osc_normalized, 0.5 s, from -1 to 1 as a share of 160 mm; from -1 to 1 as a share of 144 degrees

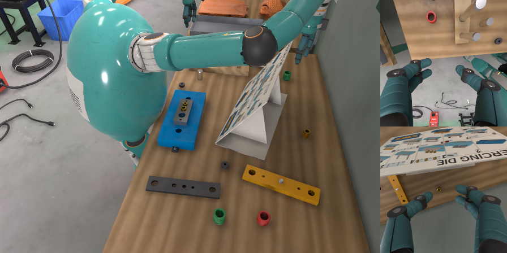R 434 -475 305, 0 0 -100, 92 40 0, 43, tips 0 -29 144, 12 31 146, -12 31 146. L 415 140 212, 0 -1 -100, -82 -58 1, 45, tips 0 32 145, 12 -31 147, -12 -30 147. Base. Camera -335 -911 784, 41 57 -71, 81 -59 -1

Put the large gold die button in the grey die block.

[0.049, -0.628, -0.674, 0.001, 0.001, -0.048, 0.19, 0.000, 0.000, 0.000, 0.000, 0.002, -0.008, 0.000, 0.000, 0.000, 0.000, 0.000, 0.000, 0.000, 0.000, 0.000, 0.28, 0.000, 0.000, 0.000, 0.000, 0.000, 0.000, 0.000, 0.000, 0.000, 0.000, 0.000, 0.000]
